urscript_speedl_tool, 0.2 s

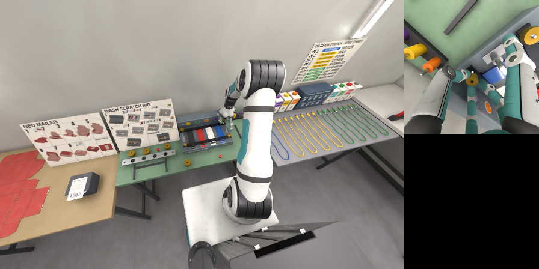R 160 743 658, -6 99 9, -99 -5 -15, 22, tips 0 -18 146, 90 -29 145, 11 16 147, -11 16 146, -95 -31 143. Base. Head -14 54. Camera 837, 0 81 58, 100 0 0

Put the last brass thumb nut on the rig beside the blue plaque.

speedl(in_tool([-0.002, -0.002, 0.011, 0.00, 0.00, 0.00]), a=5)
rq_move(243)
set_thumb([0.000, 0.000, 0.000])
set_index([0.000, 0.000, 0.000])
set_middle([0.000, 0.000, 0.000])
set_ring([0.000, 0.000, 0.000])
set_little([0.000, 0.000, 0.000])
set_base([0.000, 0.000, 0.00])
set_head([0.00, 0.00])
